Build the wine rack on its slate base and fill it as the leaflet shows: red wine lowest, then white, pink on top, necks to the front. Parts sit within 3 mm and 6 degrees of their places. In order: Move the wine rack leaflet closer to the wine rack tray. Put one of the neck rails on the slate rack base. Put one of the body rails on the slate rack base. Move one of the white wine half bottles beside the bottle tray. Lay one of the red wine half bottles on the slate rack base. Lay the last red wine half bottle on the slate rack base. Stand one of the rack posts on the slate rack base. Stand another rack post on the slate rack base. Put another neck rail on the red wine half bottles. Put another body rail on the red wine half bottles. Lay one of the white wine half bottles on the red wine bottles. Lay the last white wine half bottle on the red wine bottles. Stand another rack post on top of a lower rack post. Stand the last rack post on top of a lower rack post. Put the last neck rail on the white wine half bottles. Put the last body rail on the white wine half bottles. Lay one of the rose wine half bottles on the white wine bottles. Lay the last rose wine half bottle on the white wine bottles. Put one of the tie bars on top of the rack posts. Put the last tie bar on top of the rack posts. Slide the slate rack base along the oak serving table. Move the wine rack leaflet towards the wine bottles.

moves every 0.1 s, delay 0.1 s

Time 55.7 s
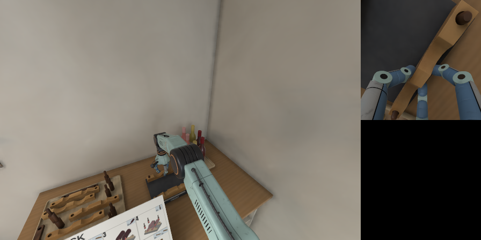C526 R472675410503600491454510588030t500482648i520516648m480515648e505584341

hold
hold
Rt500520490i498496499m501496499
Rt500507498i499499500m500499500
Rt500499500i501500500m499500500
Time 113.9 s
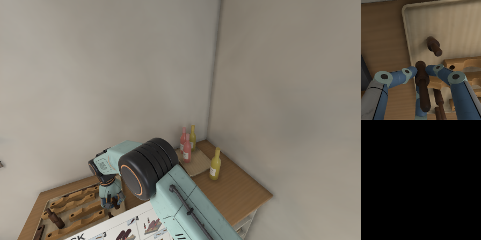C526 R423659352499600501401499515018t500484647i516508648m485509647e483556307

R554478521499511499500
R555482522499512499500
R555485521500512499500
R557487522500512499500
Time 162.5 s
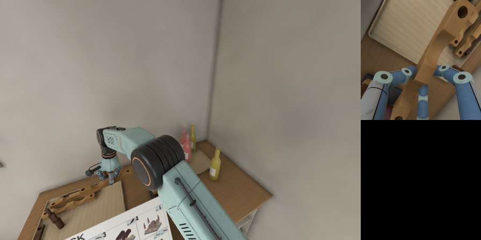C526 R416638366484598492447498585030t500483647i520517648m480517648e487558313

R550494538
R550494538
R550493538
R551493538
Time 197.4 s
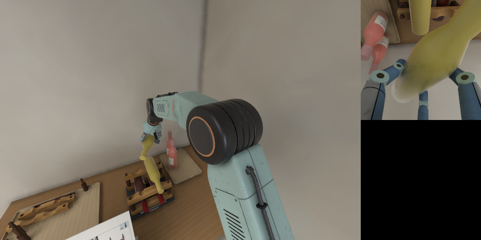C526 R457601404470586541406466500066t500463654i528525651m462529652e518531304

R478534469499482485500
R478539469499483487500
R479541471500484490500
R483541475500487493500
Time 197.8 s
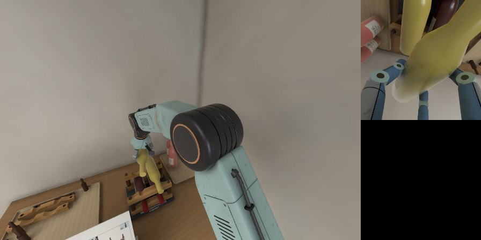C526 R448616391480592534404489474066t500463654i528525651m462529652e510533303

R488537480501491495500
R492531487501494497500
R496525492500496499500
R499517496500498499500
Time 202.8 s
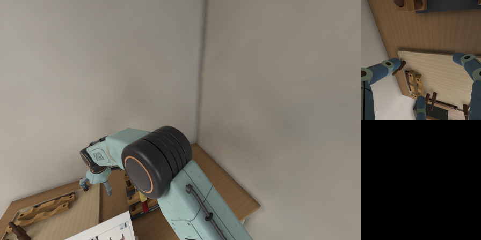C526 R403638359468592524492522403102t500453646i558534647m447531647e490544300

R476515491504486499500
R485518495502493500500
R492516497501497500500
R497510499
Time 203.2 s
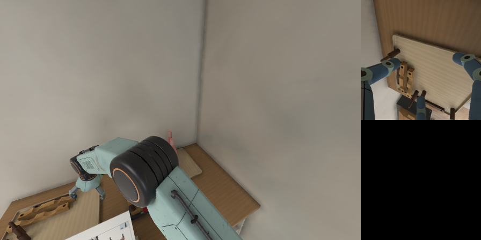C526 R393644355466591522510527404102t500453646i558534647m447531647e483551300

R500505500
hold
hold
hold
B500502500
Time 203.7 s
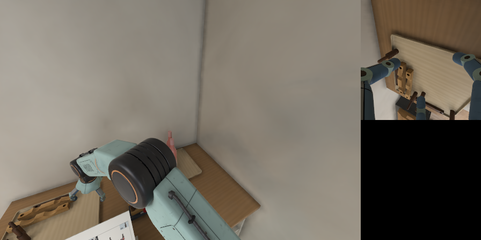C526 R393646355466591522510527404102t500453646i558534647m447531647e482552301

B500506500
B500512500
B499518500
B499524500
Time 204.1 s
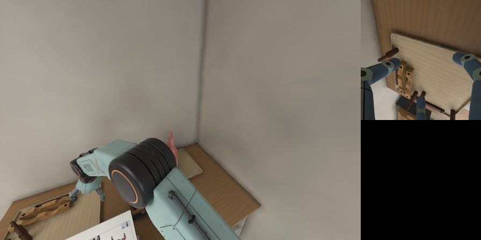C526 R393646355466591522510527404102t500453646i558534647m447531647e481552300

B499528500
B500531500
B500534500
B499535500
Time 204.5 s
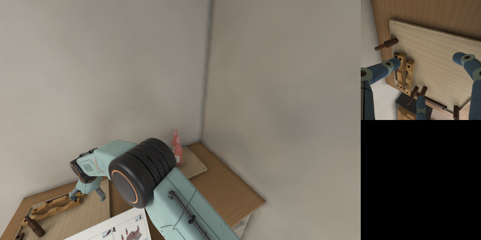C526 R393646355466591522510527404102t500453646i558534647m447531647e480552300

B499535500
B499534500
B499530500
B499527500
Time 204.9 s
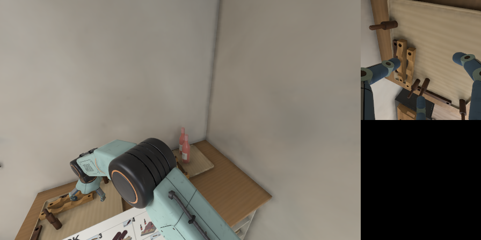C526 R393646355466591522510527404102t500453646i558534647m447531647e482552301

B500522500
B500517500
B500512500
hold
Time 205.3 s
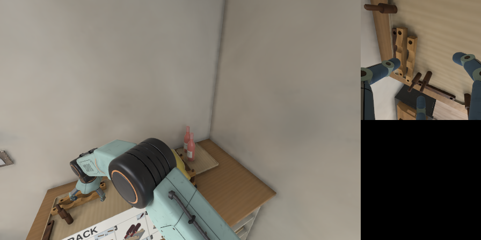C526 R393646355466591522510527404102t500453646i558534647m447531647e482552301

hold
hold
hold
hold
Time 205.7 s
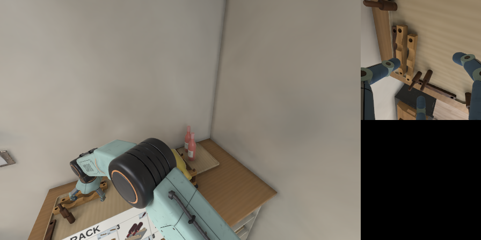C526 R393646355466591522510527404102t500453646i558534647m447531647e482552301

R494500497500499500500
R487498493501498499500
R474498486501498499500
R464499481
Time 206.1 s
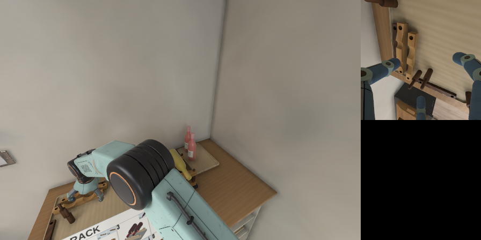C526 R390646354466591522511527405102t500453646i558534647m447531647e480553300

R459500479
R460501480500501501500
R468504483
R476508487499501501500
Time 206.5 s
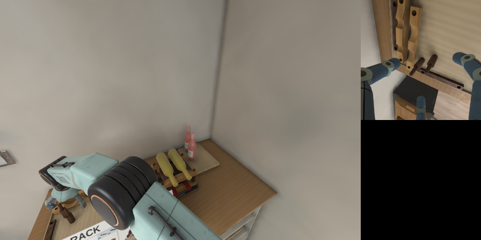C526 R374646345466592522512527405102t500453646i558534647m447531647e471563297

R484515493
R491520497
R496517498
R499510499
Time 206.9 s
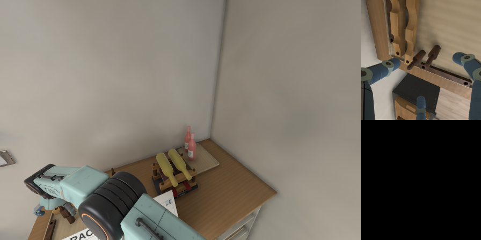C526 R366652342466592522511526404102t500453646i558534647m447531647e465572295

R500505500
hold
hold
hold
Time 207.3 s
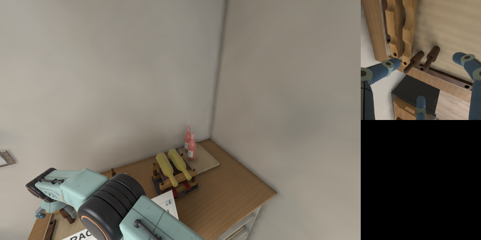C526 R366654341466591522511527404102t500453646i558534647m447531647e465574295

hold
hold
R501500500
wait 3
R500505500t500510500i491494499m509494499
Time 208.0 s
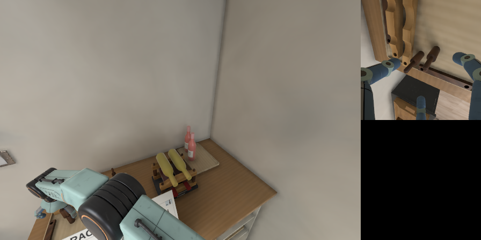C526 R366654341466591522511527404102t500453646i558534647m447531647e465573295

R500510501
R501519501501500500500t500510500i491494500m510494500
R501526501t500510500i489494500m511494500
R500529500t500505500i489494500m511494500
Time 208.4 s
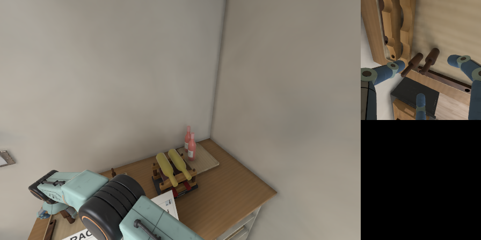C526 R366659342466591522511527404082t500462647i550529646m455526646e464575296

R500528501t500505500i489494500m510494500
R500522501t500503500i490494500m510494500
R501518500i490494500m510494500
R500511499i490494500m504498500
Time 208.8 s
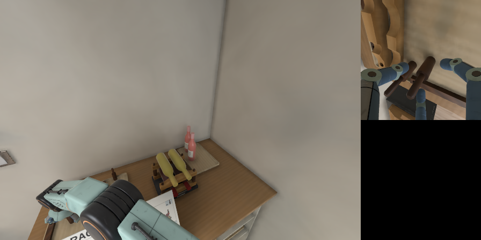C526 R367670342466591522511527404060t500469647i538522647m466519647e463581297

R500508499i491495500m504498500
Rt500503499i497498499m504498499
Rt500509497i492495497m512493496
Rt500502499i497498499m503498499
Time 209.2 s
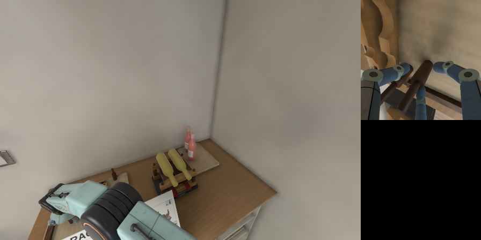C526 R367674342466591522511528404046t500470647i528516646m473516646e462583297

Rt500497501i499500501m499501501
Rt500506502i492495502m508495502
Rt500511501i492495502m508495502
Ri491495500m509494500
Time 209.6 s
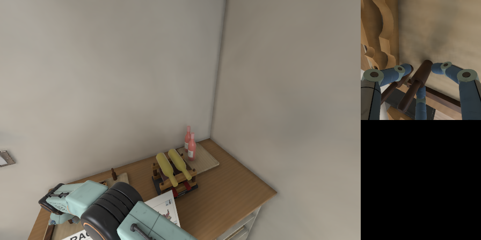C526 R367674342466591522511528404040t500472646i525515646m477514646e462583297

Ri493496500m505497500
Rt500505500i491495499m505497499
Rt500507499i488494498m508496498
Rt500509498i486493496m511494496
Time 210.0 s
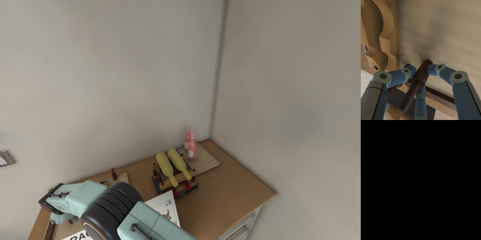C526 R367674342466591522511528404022t500482647i518510648m483509648e462583297

Rt500510496i484491493m514493495
Rt500511494i483490491m516492492
Rt500512492i484490491m518492491
hold
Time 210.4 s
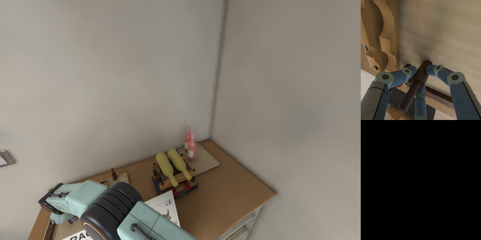C526 R367674342466591522511528404020t500483648i516510649m484509649e462583297

hold
hold
R500494501
R501487501
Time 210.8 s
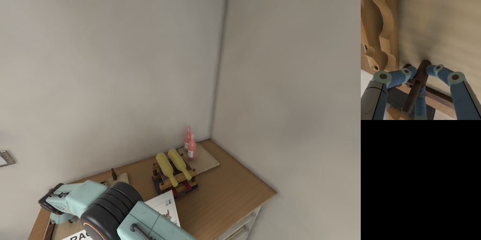C526 R367674342466591522511527404019t500483646i516509649m484508648e462583297

R504477503500501500500
R511470506499503499500
R523464514498505498500
R535462523497508497500
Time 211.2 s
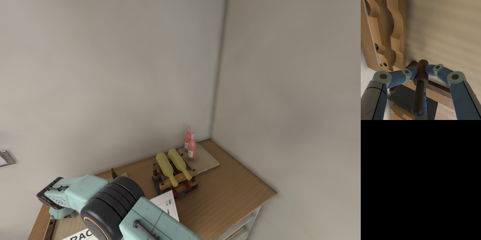C526 R369665343466591523509527404018t500484646i516508648m485509648e465576297

R544464528497510495500
R547467529497510494500
R548471529497510493500
R550473531497511493500
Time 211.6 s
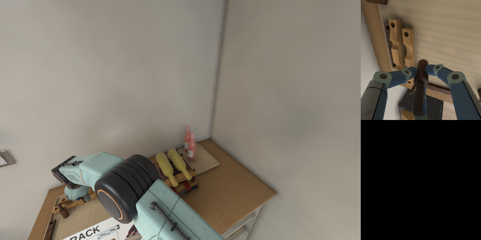C526 R384651352473594523499524403018t500484646i516508648m485509648e474561300

R550476531498512494500
R552477532498512494500
R552480531498512493500
R552481532498512493500
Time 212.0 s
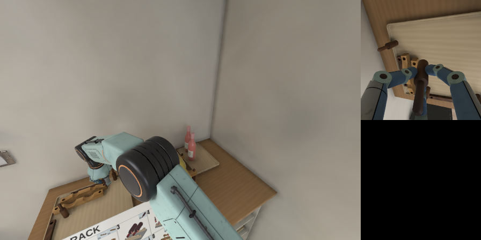C526 R406640366485596523485521403018t500484646i516508648m485510648e485552305

R552483533499512494500
R552484534499513495500
R553485534500513496500
R553486534500512498500
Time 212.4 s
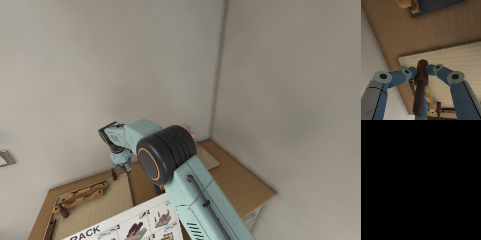C526 R431631381498598522468520408018t500484645i516508648m485510648e494548310

R553488533500512500500
R555490534500513502500
R554492534500513502500
R555495534501514502500
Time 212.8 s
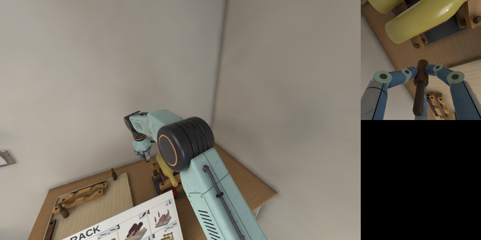C526 R455626396502598522451520415018t500484645i516508648m485510648e504544314

R555497534501514503500
R555499533500514503500
R555502533500513502500
R553506532501512502500
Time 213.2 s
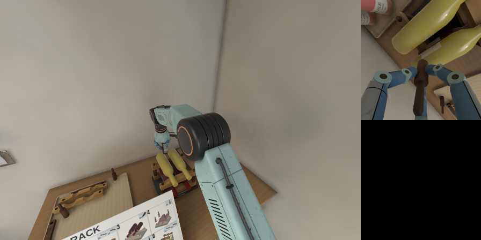C526 R478624411502598522434517427018t500485645i516508648m485510648e514544321

R546511527501511502500
R539514523501509502500
R526519516501506501500
R515520509501503500500
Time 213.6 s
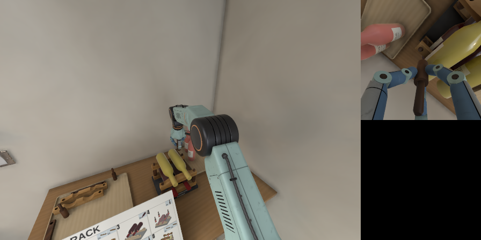C526 R497627422502598522423515438018t500485645i516508648m485510648e522549328

R506517504
R502511502
R500506500
hold
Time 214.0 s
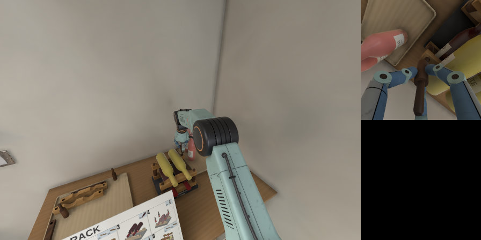C526 R503635425502597522420515441018t500485645i516508648m485510648e524551331

hold
hold
R500500500499500501500
R500501500497500502500
R501501501495500503500
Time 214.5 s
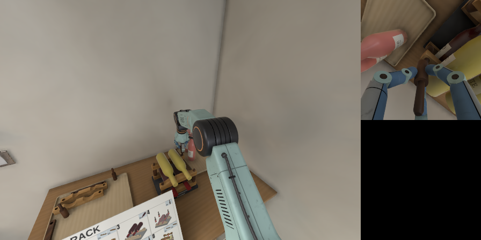C526 R503636425502598522420515441018t500485645i516508648m485510648e524552331

R500501501494500504500
R500502500495500504500
R500502500495500504500
R501502500496500503500
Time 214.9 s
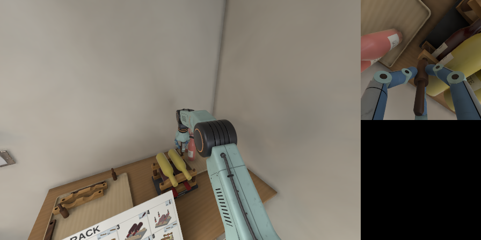C526 R503637425497599514420506441018t500485645i516508648m485510648e525555334

R501505500
R501506500
R500505500
R500505500
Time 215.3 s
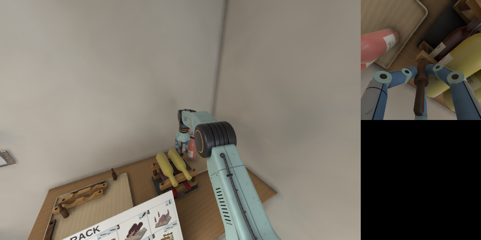C526 R503638425494599511420502440018t500485645i516508648m485510648e525558336

R500505500
R500506500
R499505500
R499504500
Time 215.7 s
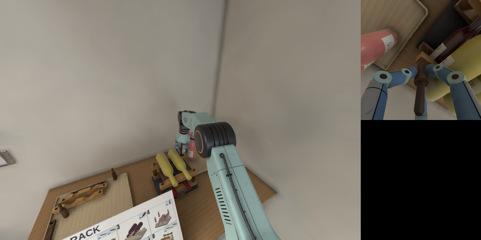C526 R503640425494599511420502440018t500485645i516508648m485510648e525558336

hold
R500501500
hold
hold
Rt500500501i498500499m501499499
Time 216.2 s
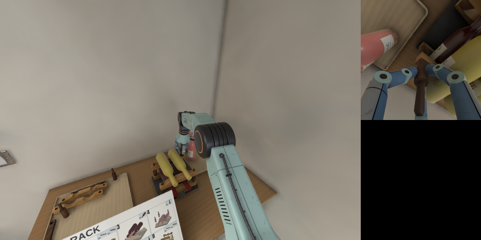C526 R503641425495599511420502440018t500485645i516508648m485510648e525558336

Rt500500501i499500500m500499500
Rt500499500i501501500m499501500
R500500500t500498499i503502500m498502500
R500494501t500494499i507504499m493504499
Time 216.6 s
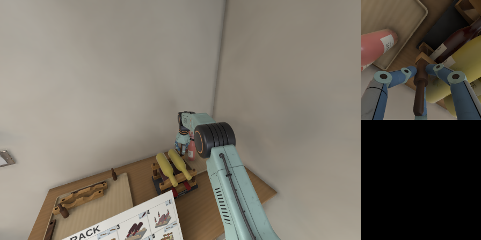C526 R503642425495599511420502440021t500483647i518508649m484510649e525558336

R500486501t500484500i512508498m488507498
R500477500t500489500i508506498m491505498
R498468499501498500500t500494501i504504499m495502499
R491460499503492501500
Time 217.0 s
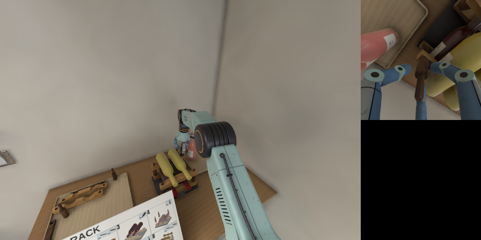C526 R503636425494599511420502440043t500471646i526514647m475515647e525557335

R482459498506485501500i499500500
R469468497509479500500
R456481496511474499500
R446495496513471498500
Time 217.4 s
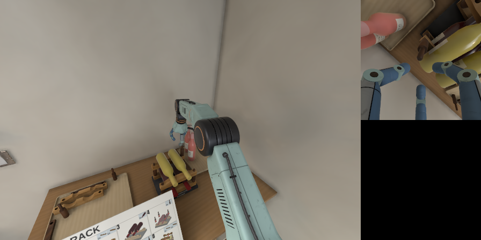C526 R497621425491598517430506429045t500470647i527515647m474515647e524551330

R444504496513470497500
R443511496513470496500
R443514496513473495500
R442518496510478495500
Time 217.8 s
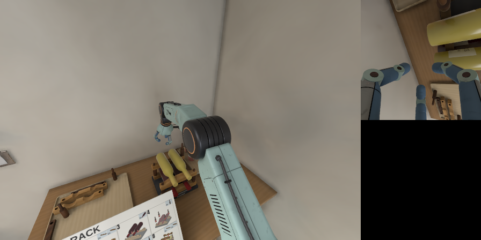C526 R471620424485594531473526407044t500471647i526515647m474515647e515549325

R441521496506483496500
R444524497503488497500
R446527497502490497500
R455529497502492497500
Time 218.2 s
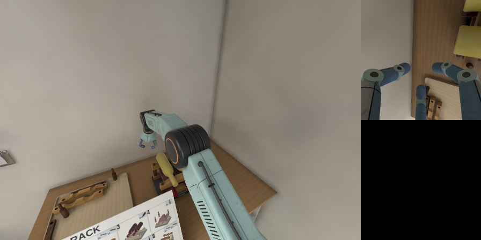C526 R446629422482592535500536407044t500471647i526515647m474515647e503558327

R464528497502494498500
R475526498502496499500
R485523499501498500500
R493518500
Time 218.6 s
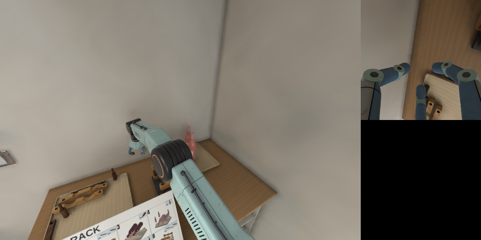C526 R430641421482592536511538408044t500471647i526515647m474515647e493572329

R497511501
R499505500
R500502500500499500500
R501500500
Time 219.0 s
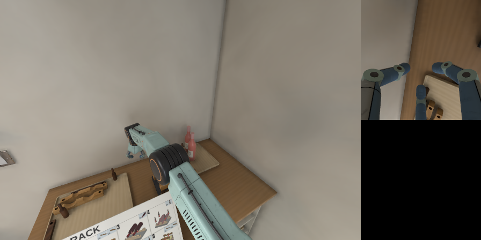C526 R428646421482592536511538408044t500471647i526515647m474515647e491576330

R501500500500500500500
hold
hold
B500503500
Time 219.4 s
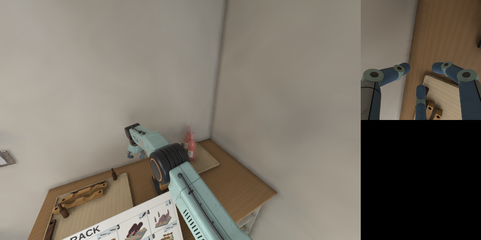C526 R428646421482592536512538408044t500471647i526515647m474515647e491576330

B500508500
B500515500
B500521500
B501526500
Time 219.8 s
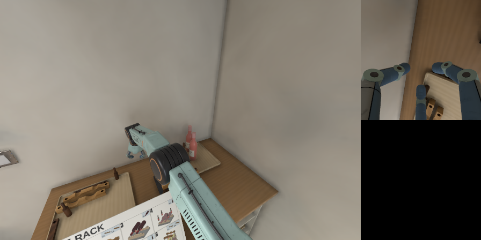C526 R428646420481592536512538408044t500471647i526515647m474515647e491576329

B501530500
B500533500
B500535500
B501536500
